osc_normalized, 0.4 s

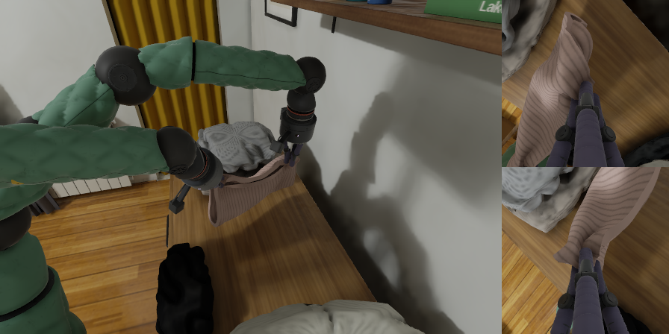R 281 548 227, -18 60 -78, 92 37 8, 8. L 402 717 231, -14 10 -99, 91 40 -9, 7. Camera 632 164 645, -44 67 -59, 85 53 -3

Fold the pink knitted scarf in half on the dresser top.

[0.102, -0.078, -0.293, -0.162, -0.054, -0.057, 0.92, 0.135, -0.100, -0.296, -0.058, -0.082, -0.056, 0.91]
